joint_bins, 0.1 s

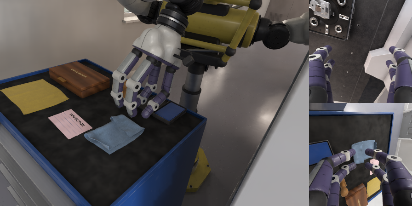R joints 121 8 -111 89 93 -80 99, 790 -25 72, 44 -17 -88, 82 -33 47, 33, tips 29 -29 235, 29 29 235, -29 29 235, -29 -30 235. L joints 2 114 3 87 -66 95 -92, 517 868 134, 0 0 -100, 0 -100 0, 202, tips 29 117 235, 29 -117 234, -29 -117 234, -29 117 234. Torso joints 548. Camera 1249 206 417, -79 -29 -54, -40 91 10

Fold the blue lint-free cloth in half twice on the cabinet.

124 129 132 116 137 124 115 39 128 128 128 128 128 128 128 128 128 128 128 128 128 128 128 128 128 128 128 255 128 128 128 128 128 128 128 128 128 128 128 128 128
